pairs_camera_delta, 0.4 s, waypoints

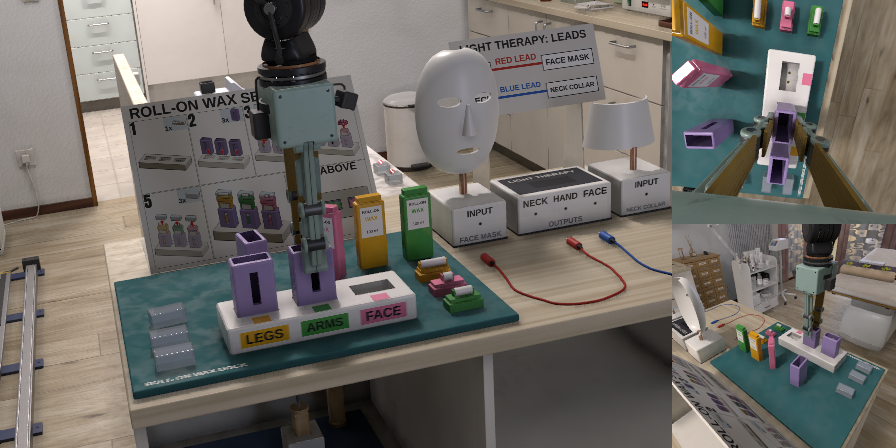R -36 36 1359, 8 94 33, 26 30 -92, 35. Camera 609, -8 -94 -33

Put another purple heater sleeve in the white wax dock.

position x=+0 y=+6 z=+2 grip=-10
